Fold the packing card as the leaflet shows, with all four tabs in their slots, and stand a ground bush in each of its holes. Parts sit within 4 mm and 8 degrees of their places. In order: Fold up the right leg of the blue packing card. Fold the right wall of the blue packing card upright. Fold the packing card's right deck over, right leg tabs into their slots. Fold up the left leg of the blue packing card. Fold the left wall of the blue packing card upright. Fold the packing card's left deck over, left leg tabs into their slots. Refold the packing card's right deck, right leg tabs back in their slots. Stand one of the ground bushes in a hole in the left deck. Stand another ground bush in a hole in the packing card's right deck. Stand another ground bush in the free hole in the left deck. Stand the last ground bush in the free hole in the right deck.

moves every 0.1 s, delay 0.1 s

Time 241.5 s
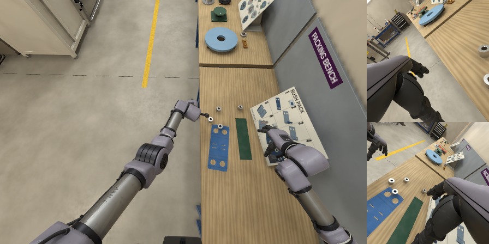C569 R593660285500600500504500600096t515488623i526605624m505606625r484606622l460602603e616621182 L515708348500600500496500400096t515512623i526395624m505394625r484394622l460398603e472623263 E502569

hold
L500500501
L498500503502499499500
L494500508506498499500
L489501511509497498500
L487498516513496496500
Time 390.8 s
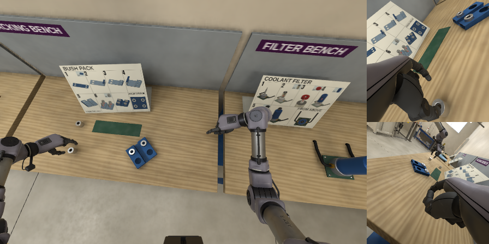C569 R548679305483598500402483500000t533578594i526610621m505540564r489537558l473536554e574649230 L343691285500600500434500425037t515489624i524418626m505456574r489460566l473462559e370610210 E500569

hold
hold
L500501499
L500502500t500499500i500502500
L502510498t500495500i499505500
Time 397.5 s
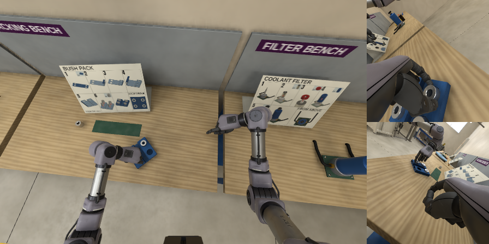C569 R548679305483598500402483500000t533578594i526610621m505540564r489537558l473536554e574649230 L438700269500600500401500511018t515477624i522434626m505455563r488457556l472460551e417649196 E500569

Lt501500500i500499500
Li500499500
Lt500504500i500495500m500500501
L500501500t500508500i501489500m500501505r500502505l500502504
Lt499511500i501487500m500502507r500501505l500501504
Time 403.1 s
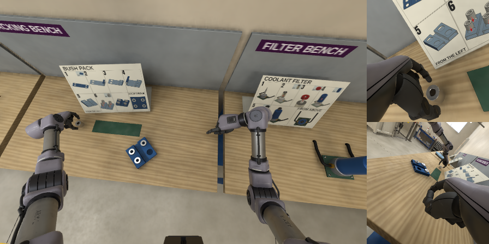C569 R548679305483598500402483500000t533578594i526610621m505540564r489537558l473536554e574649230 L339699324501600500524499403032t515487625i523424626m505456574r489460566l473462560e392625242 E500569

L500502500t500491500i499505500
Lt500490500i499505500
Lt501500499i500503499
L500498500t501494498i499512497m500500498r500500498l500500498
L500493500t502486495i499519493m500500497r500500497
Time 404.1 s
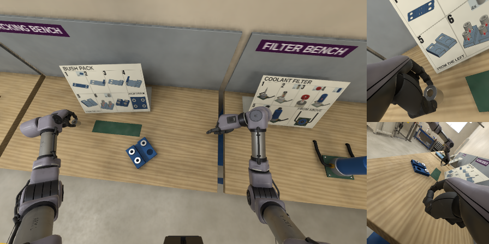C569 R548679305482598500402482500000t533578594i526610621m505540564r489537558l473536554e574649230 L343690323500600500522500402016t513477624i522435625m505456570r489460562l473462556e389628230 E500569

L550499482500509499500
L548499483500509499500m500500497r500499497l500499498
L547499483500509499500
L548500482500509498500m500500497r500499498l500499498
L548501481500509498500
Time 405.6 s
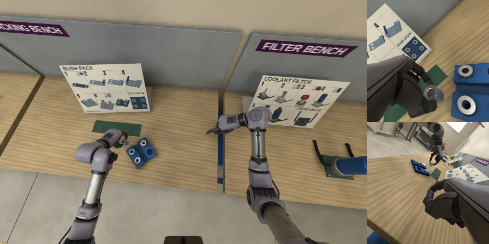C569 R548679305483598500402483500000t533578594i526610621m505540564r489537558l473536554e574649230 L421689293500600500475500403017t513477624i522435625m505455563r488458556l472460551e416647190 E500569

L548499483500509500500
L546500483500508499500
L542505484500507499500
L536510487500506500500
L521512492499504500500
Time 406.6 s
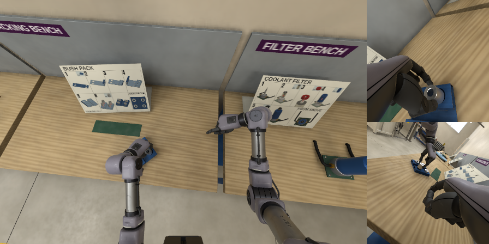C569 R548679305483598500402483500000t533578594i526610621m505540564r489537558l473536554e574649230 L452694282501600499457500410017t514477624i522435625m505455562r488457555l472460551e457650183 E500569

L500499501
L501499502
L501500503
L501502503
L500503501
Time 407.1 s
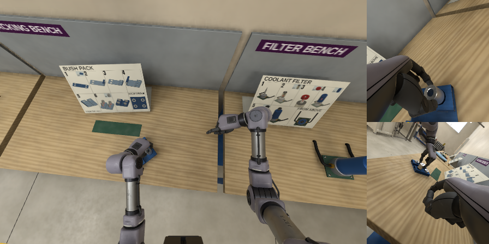C569 R548679305483598500402483500000t533578594i526610621m505540564r489537558l473536554e574649230 L452694283501600499457500410017t514477624i522435625m505455562r488457555l472460551e457651184 E500569

L500504500
L500505500
L500505500
L500504500
L500504500t505479494i498521492
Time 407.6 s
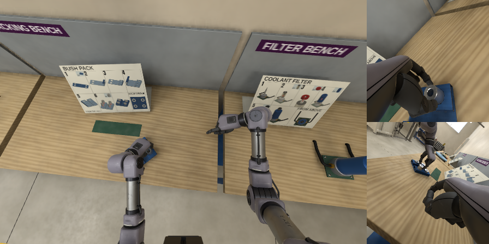C569 R548679305483598500402483500000t533578594i526610621m505540564r489537558l473536554e574649230 L452696283501600499457500410017t514477624i522435625m505455562r488457555l472460551e457651184 E500569

L500505500
L500505500
L500505500
L500505500
L500505500
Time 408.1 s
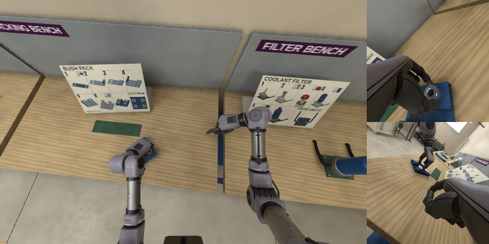C569 R548679305483598500402483500000t533578594i526610621m505540564r489537558l473536554e574649230 L452699283501600499457500410017t515477624i522435625m505455562r488457555l472460551e456651184 E500569

hold
L500499500
hold
L500500500
hold
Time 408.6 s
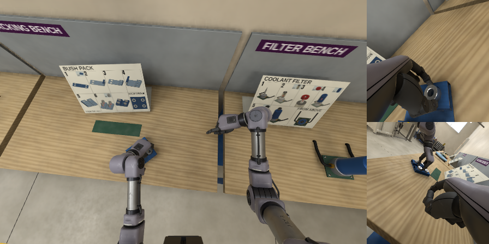C569 R548679305483598500402483500000t533578594i526610621m505540564r489537558l473536554e574649230 L452700283501600499457500410017t515477624i522435625m505455562r488457555l472460551e456651184 E500569

hold
hold
Lt504481495i499518493
Lt501491499i499508498
L500501500t500501500i500499500
hold
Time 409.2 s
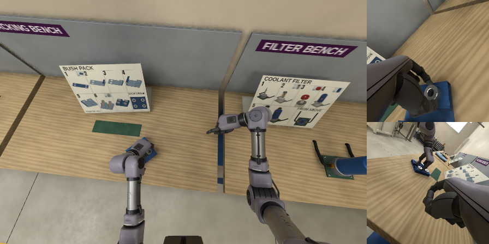C569 R548679305483598500402483500000t533578594i526610621m505540564r489537558l473536554e574649230 L452700283501600499457500410018t515478624i522435625m505455562r488457555l472460551e456651184 E500569

hold
Lt501500500i500498500
Lt500501500i500497500
Lt501505499i501492500m500500502r500501502l500501501
Lt500509499i501486500m500501506r500501505l500501504
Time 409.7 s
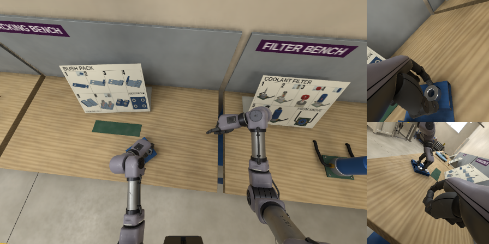C569 R548679305483598500402483500000t533578594i526610621m505540564r489537558l473536554e574649230 L452700283501600499457500410021t515480624i522433625m505455562r488457555l472460551e456651184 E500569

Lt501512500i502481500m500501509r500502508l501502505
L500500500t500508500i502485500m500501508r500502507l500502505
Lt500503500i501495500m500500506r500501505l500501504
Lt500499500i500501500r500501503l500500503
Li500503501m500500502r500500502
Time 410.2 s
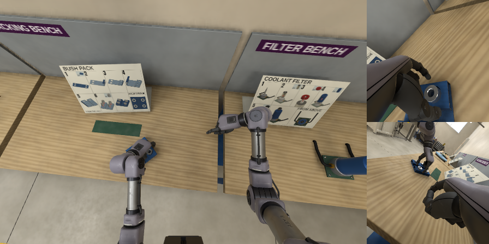C569 R548679305483598500402483500000t533578594i526610621m505540564r489537558l473536554e574649230 L452700283501600499457500410040t515491624i524415625m505457573r489460564l473463558e456651184 E500569

L500498500
L500493500l500500501
L500485500i500501500
L497472501500501500500
L492460501500502500500
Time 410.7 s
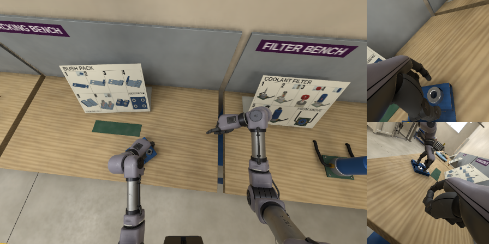C569 R548679305483598500402483500000t533578594i526610621m505540564r489537558l473536554e574649230 L452696283501600499457500410038t515490624i524417626m505457574r489460566l473462560e457651184 E500569

L479462503500506500500
L463474506500511500500
L452482508500513500500
L448486508500514500500
L450488508500514500500
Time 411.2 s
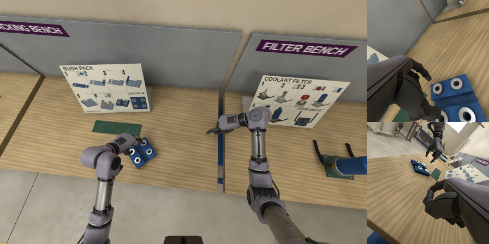C569 R548679305482598500402482500000t533578594i526610621m505540564r489537558l473536554e574649230 L435680285500600500443500418037t515490624i524418626m505457574r489460566l473462560e426650187 E500569

L449489508500514500500
L449488508500514499500
L449488508500514499500
L462491507500510500500
L483495504
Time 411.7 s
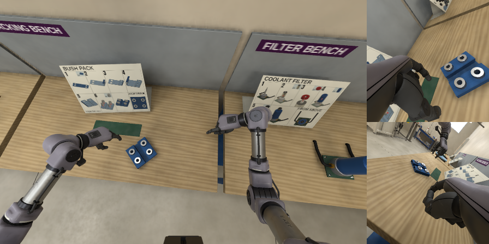C569 R548679305482598500402482500000t533578594i526610621m505540564r489537558l473536554e574649230 L409674289499600500423499436038t515490624i524418626m505457574r489460566l473462560e376618196 E500569

hold
hold
hold
hold
hold
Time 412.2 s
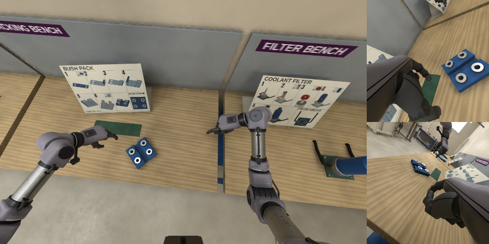C569 R548679305483598500402483500000t533578594i526610621m505540564r489537558l473536554e574649230 L407673290499600500422499437038t515490624i524418626m505457574r489460566l473462560e372612198 E500569

hold
hold
hold
hold
hold
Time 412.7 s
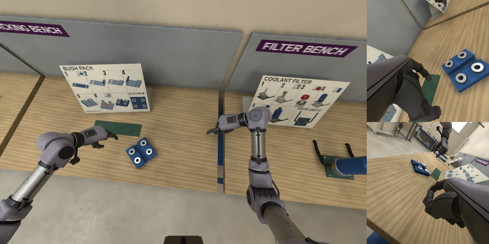C569 R548679305483598500402483500000t533578594i526610621m505540564r489537558l473536554e574649230 L407673290499600500423499437038t515490624i524418626m505457574r489460566l473462560e372612198 E500569

hold
hold
hold
hold
hold
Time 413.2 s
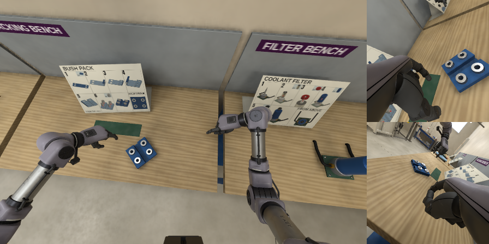C569 R548679305483598500402483500000t533578594i526610621m505540564r489537558l473536554e574649230 L407673290499600500423499437038t515490624i524418626m505457574r489460566l473462560e372612198 E500569

done
